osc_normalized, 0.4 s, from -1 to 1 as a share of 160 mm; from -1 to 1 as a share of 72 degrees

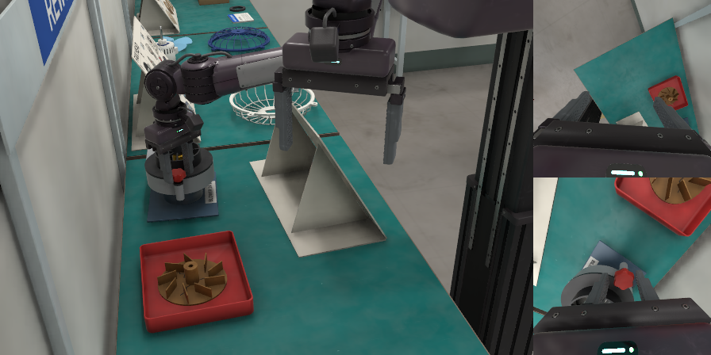R 488 -313 901, -1 0 -100, 84 54 -1, 46. L 344 237 1208, 0 0 -100, 82 -57 0, 110. Base. Camera 562 795 1514, -20 -84 -50, -97 26 -4

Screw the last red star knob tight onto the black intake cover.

[0.005, -0.006, 0.000, 0.002, 0.000, 0.627, 0.17, 0.000, 0.000, 0.000, 0.000, 0.000, 0.000, -1.00, 0.000, 0.000, 0.000]
